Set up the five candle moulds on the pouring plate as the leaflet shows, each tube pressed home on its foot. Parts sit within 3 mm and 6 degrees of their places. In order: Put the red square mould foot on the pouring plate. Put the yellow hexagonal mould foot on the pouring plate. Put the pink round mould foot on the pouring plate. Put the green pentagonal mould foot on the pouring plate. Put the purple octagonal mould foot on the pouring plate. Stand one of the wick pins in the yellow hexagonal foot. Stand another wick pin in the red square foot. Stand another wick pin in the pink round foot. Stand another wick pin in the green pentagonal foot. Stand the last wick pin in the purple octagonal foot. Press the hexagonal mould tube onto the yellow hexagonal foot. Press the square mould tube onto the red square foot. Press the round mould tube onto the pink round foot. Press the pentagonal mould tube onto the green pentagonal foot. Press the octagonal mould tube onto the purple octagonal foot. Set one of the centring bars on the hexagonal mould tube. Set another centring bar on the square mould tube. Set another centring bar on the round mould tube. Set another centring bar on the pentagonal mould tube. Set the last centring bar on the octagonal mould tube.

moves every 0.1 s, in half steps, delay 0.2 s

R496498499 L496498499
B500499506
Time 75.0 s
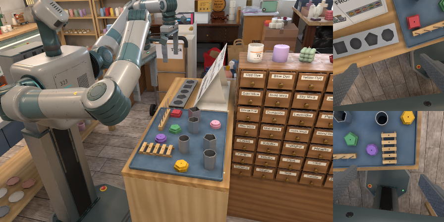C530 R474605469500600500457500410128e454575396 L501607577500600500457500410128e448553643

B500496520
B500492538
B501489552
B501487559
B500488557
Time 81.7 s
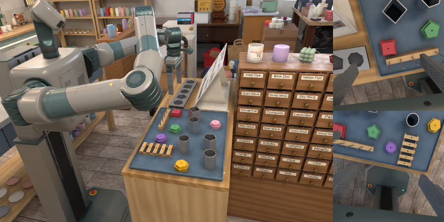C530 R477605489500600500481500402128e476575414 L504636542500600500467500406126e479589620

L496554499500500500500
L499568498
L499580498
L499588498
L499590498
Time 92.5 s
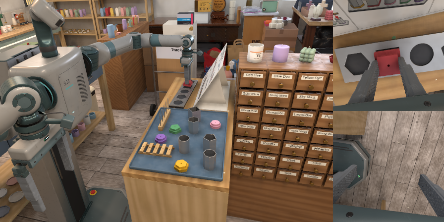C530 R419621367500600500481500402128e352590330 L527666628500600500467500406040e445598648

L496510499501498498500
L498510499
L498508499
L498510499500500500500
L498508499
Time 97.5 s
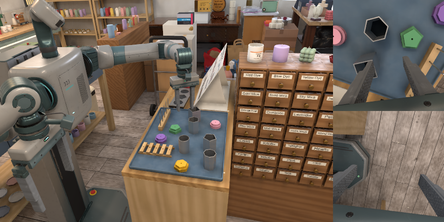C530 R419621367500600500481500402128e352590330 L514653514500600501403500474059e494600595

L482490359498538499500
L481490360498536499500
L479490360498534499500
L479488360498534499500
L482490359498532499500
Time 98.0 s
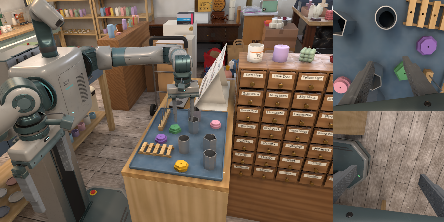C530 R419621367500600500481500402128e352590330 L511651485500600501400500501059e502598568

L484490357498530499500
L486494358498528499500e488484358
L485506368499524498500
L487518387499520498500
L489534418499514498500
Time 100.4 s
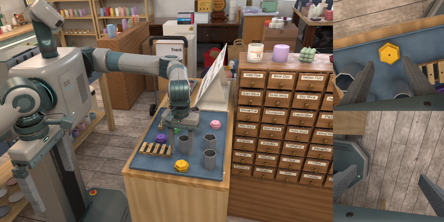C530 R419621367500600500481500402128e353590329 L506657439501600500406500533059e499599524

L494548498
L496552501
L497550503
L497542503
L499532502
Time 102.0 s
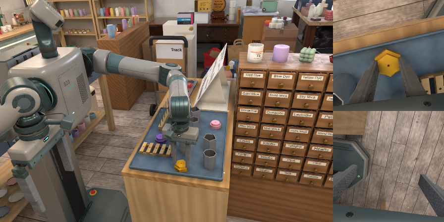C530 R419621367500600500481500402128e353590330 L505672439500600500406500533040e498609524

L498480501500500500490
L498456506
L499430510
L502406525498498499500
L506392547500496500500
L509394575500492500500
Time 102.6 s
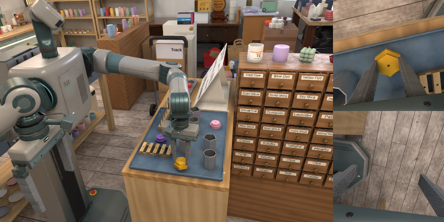C530 R419621367500600500481500402128e353590329 L505667439500600500406499533040e499606524

L515404599500490500500e520430588
Re498498499 L518424619500488500500e518428610
L518444633502486501500e513442623
L516460643501482502500e507466630
L515472647501480502500e500486632
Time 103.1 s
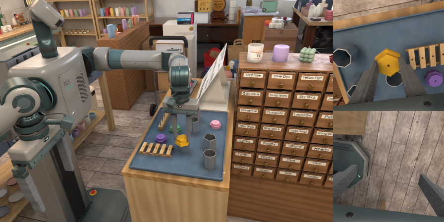C530 R419621367500600500481500402128e353589330 L507648453501600500404501528040e502594538

L516482649501480502500e493496635
Re502498499 L516488649501480502500e487500635
L518494650500478500500
L516500649500478500500
L516504651502476501500
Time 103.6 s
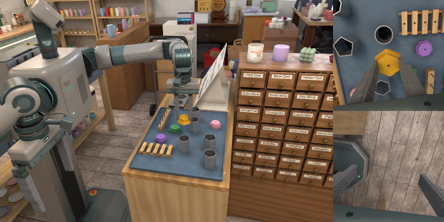C530 R419621367500600500481500402128e353590329 L511642482500600500401500516040e502589565

L516504649502476501500
L517504647502476501500
L515502647500476500500
L513500646500476500500e443502615
L512498648500474500500e437498612
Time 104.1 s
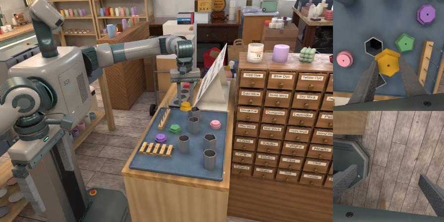C530 R419621367500600500481500402128e352590330 L515643511500600500400500500040e495591592

L512500648502474501500e432498608
L514502649502474501500
L517504647502476501500
L519504648500474500500
L517506647500476500500
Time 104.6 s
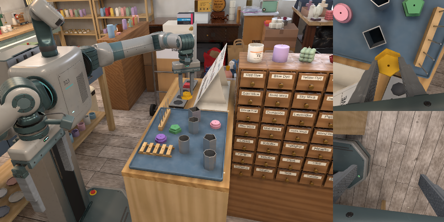C530 R419621367500600500481500402128e352589330 L519643540500600500402500482040e483592616

L516508649500474500500
L514508651502476501500
L516504651502476499500
L516502649502476499500e434496555
L517502647501476498500e438494548
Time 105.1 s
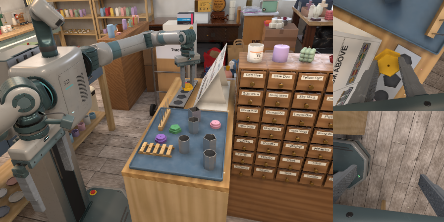C530 R419621367500600500481500402128e352590330 L523645569499600499406499466040e468593632

L517502647500476500500
L515504647500478500500
L515504647502478499500
L517504647502480499500
L517506645502480499500
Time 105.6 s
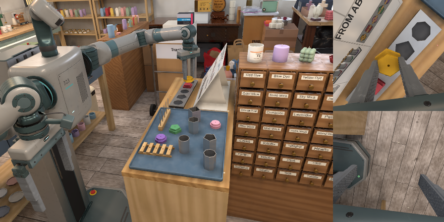C530 R419621367500600500481500402128e352589330 L527646599499600499413499451040e455593642

L517508645502482499500
L518518643502482499500
L517532639502484499500
L515552622502486499500
L512572594
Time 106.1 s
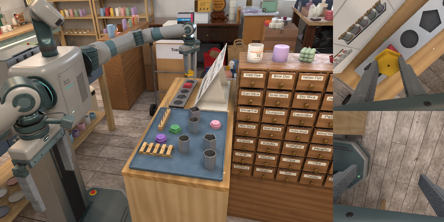C530 R419621367500600500481500402128e352589330 L531647628500600499420499440040e449593646

L509580560502494499500
L505576528
L502560509
L500540500
L499522498
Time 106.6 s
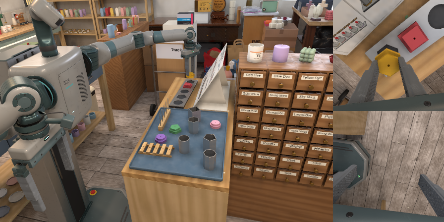C530 R419621367500600500481500402128e352589330 L533661646500600500424500434040e448597646

hold
hold
hold
hold
hold
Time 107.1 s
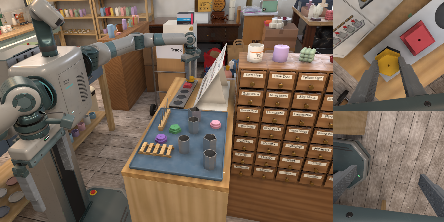C530 R419621367500600500481500402128e352589330 L534667646500600500425500434040e448598646

hold
L499496498
L499496496
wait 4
L496502499
L496506499
L496510499
L496510499
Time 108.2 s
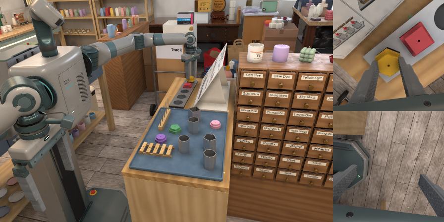C530 R419621367500600500481500402128e352589330 L534666645500600500425500434040e448598646

L496510499
L496508499
L496508499
L498508499
L498508499
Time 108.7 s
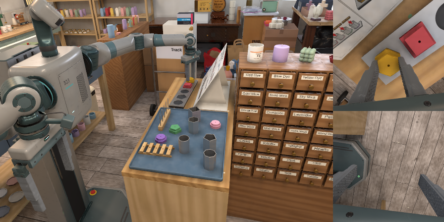C530 R419621367500600500481500402128e352589330 L533669645500600500425500434040e448599646

L498506499
L498504499
hold
hold
L498502499500500500519
L498500499
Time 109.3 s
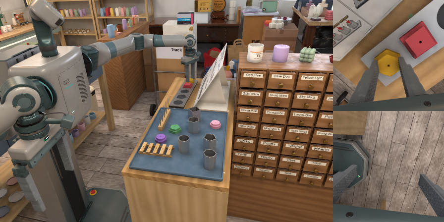C530 R419621367500600500481500402128e352589330 L533670645500600500425500434040e448599646

hold
hold
L498490499
L498480499
L495466486
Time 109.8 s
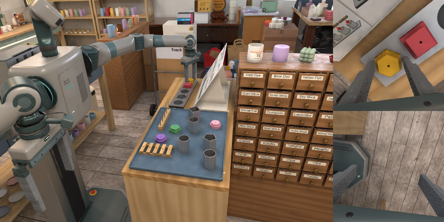C530 R419621367500600500481500402128e352589330 L533671645500600500425500434059e448600646

L488452466500498500500
L480448435500496500500
L474454402500494500500
L470462378500492500500
L472468364500490500500
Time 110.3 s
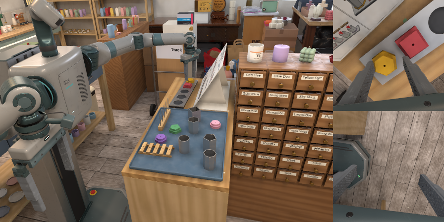C530 R419621367500600500481500402128e352589330 L532665641500600500425500434059e447598647

L473472358499488502500
L479474354498488501500
L483474353498488501500
L490474352498488501500e556498467
L493474353498486501500e565500459
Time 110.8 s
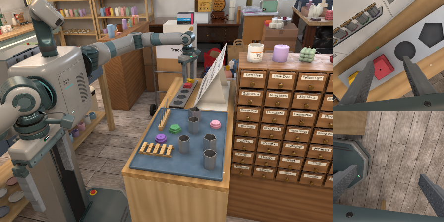C530 R419621367500600500481500402128e352589330 L527658615500600501430501429059e448598646

L500472353498486501500e573498451
Re502496501 L506470355498486499500
L511470356500486500500
L517470360500486500500
L523472359500486500500
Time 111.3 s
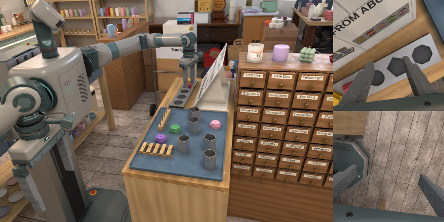C530 R419621367500600500481500402128e353590329 L527653586500600500437500422059e460598638

L529470361498486499500
L536470358498486499500
L539470359498486499500
L541472362500486500500
L546474365500486500500
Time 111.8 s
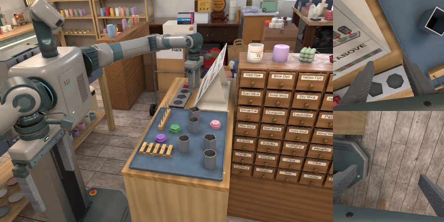C530 R419621367500600500481500402128e352590330 L532648558500600500445500417059e478597621

L552480367500488500500
L558492368498488499500
L562506369499490498500
L560522382499492498500
L553542400499494498500
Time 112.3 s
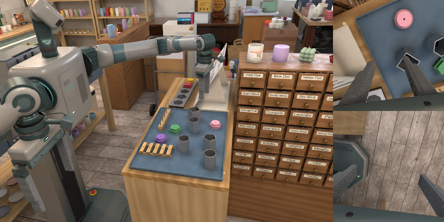C530 R419621367500600500481500402128e352590330 L541643530499600500453500412059e493595597

L539556430
L526562457499496498500e513524452
Re504498499 L513556481
L506538493
L500520500
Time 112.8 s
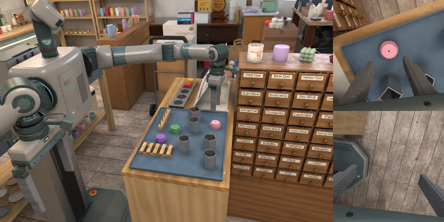C530 R419621366500600500481500402128e352590330 L551651511499600500457500410059e500598577

L498510501
hold
hold
hold
hold
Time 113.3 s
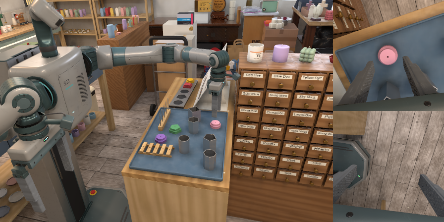C530 R419621367500600500481500402128e352590330 L552657510500600500458500409059e500599577

hold
hold
L499500504
L498500506
hold
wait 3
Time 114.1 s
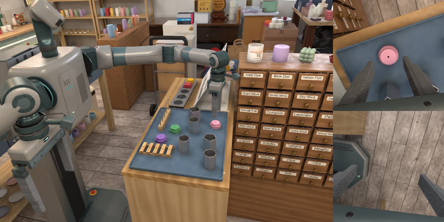C530 R419621367500600500481500402128e352590330 L552657510500600500458500409059e500600577

L498502501
L497512503
L497526503
L497542503502502501500
L497552503
L497554503
L497550503
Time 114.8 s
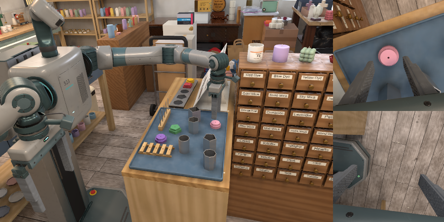C530 R419621367500600500481500402128e352590330 L552660510500600500457500410059e500601577

L499544504
L499532502
L498522501
L498512501
hold
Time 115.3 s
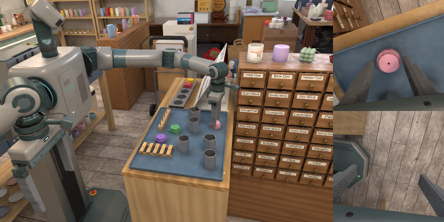C530 R419621367500600500481500402128e352590330 L552670510500600501457500410059e499607577

hold
hold
L499498502498500499460
L499498502498500499460
L499498504500500500460
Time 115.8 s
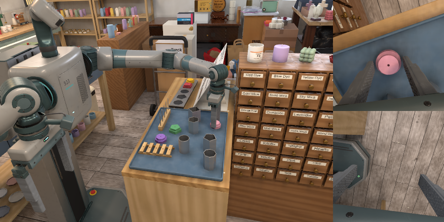C530 R419621367500600500481500402128e352590330 L552672510500600501457500410059e499608577

hold
L497496503
L498488501
L498472501
L494444507
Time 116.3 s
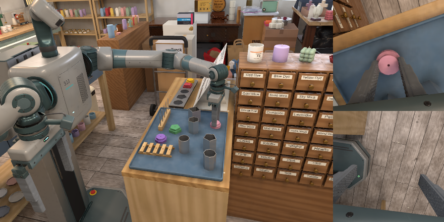C530 R419621367500600500481500402128e352590330 L552672510500600501457500410040e499608577

L488420515
L474406536
L462404558
L449414584
L442430602e465470600
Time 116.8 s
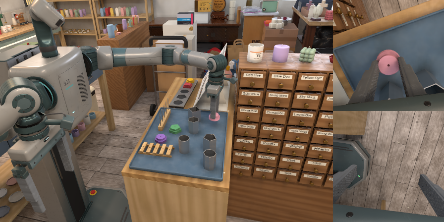C530 R419621367500600500481500402128e352590330 L550659513500600501457501410040e499603580

L436450615e453478614
L436466626
L436480630
L439490635
L443500638
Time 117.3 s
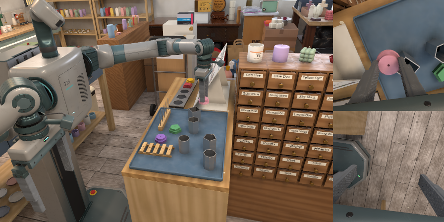C530 R419621367500600500481500402128e352590330 L539648534501600500457501410040e492597600

L447504639
L451506638
L455508637
L462506637e413494587
L465506638e413490578
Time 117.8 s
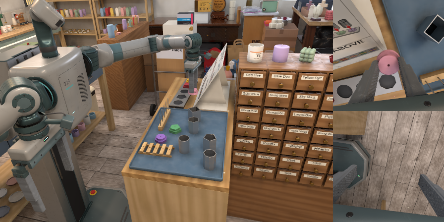C530 R419621367500600500481500402128e352590330 L528648561500600500457500410040e477598623

L469508639499498502500
L473512640
L478524637
L484536630
L489552611502500499500
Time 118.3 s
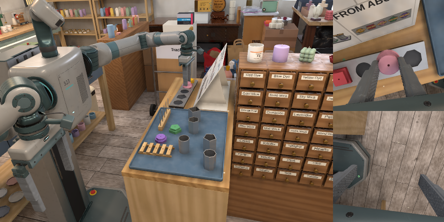C530 R419621367500600500481500402128e352590330 L523650588499600500457499410040e459597639

L495562590
L496564563
L496560540
L494546521
L496528509
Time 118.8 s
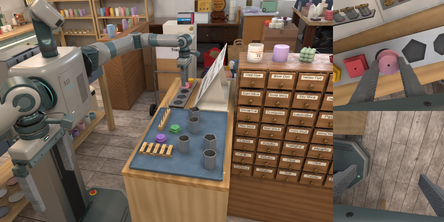C530 R419621367500600500481500402128e353590330 L521661608499600500457500410040e447598647

L497512503
hold
hold
hold
hold
hold
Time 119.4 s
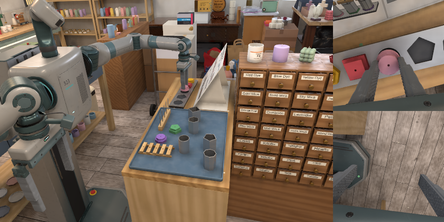C530 R419621367500600500481500402128e353590330 L521666610500600501457500410040e445599648

hold
L499498498
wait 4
L496502499
L496508499
L496512499
L498512499
L498510499
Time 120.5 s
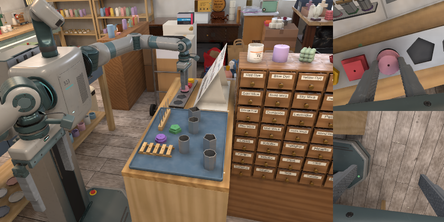C530 R419621367500600500481500402128e353590330 L521667609500600501457500410040e445599648

L498508499
L498508499
L498508499
L498508499
L498508499
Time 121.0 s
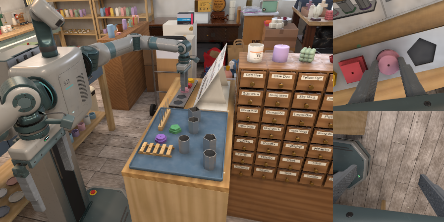C530 R419621367500600500481500402128e353590330 L521669609500600501457500410040e445600648

hold
L498508499
hold
hold
hold
L498502501
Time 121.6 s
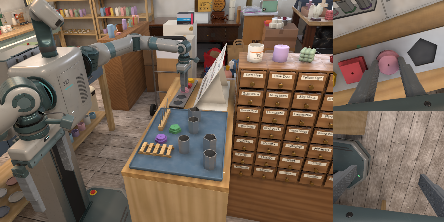C530 R419621367500600500481500402128e353590330 L521670609500600500457500410040e445600648

L498502501
hold
L498504501
hold
L498506501
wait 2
L498502501500500500519
L498498501
L498484501
L497470497
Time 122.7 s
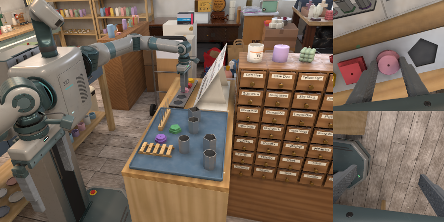C530 R419621367500600500481500402128e353590330 L521671609500600501457500410059e445600648

L494458478500498500500
L492454452500496500500
L486462420500492500500
L480474395500490500500
L475482377500486500500
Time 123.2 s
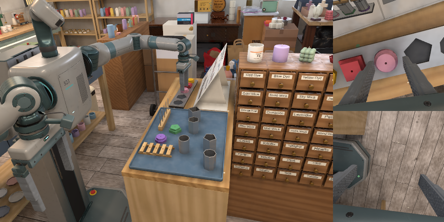C530 R419621367500600500481500402128e353590330 L520666607500600500458500409059e446600647

L473484369498484499500
L473486369498482501500e563508459
L475486369498482501500e566506455
L475486369499480502500
L473486369500480500500
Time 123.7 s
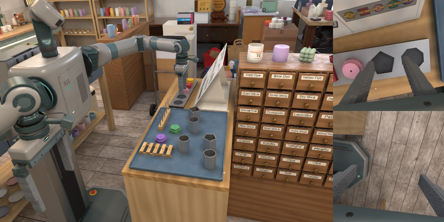C530 R419621367500600500481500402128e353590330 L516662584500600501467501406059e455601642

L473486367500480500500
L473486367498480499500
L473486367498480499500
L471486366498480499500
L472488364498480499500
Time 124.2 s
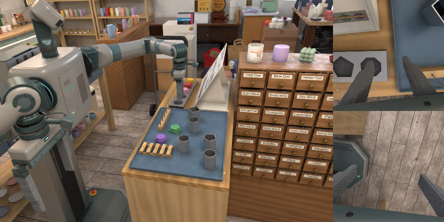C530 R419621367500600500481500402128e353590329 L511659557500600501480501402059e470603630

L472488364498480499500e577502396
L474486365498482501500e575498390
L475484367498482501500
L475488375499484502500
L474490388500488500500e554486398
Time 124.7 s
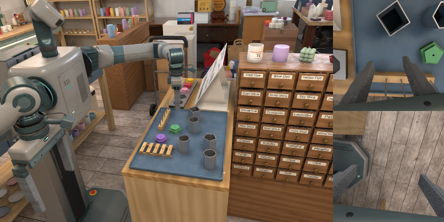C530 R419621367500600500481500402128e352589330 L506657530500600500494500400059e485604611

L479494408498492499500e540472418
L484498427498494499500e529474437
L490500454
L493504473
L497504489498498499500
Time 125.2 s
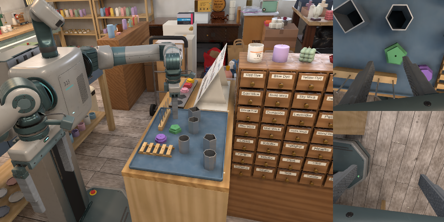C530 R419621366500600500481500402128e353590330 L502655508500600500502500400059e495601592

hold
hold
L498500501
hold
hold
hold
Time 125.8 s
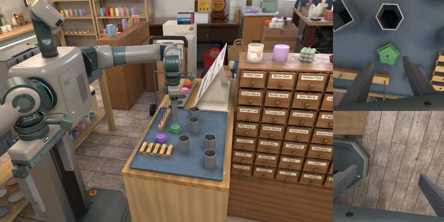C530 R419621367500600500481500402128e352590330 L501656504500600500504500400059e497601589

hold
L499498504
L498498506
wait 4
L499504502500500500505
L499514502
L500528500
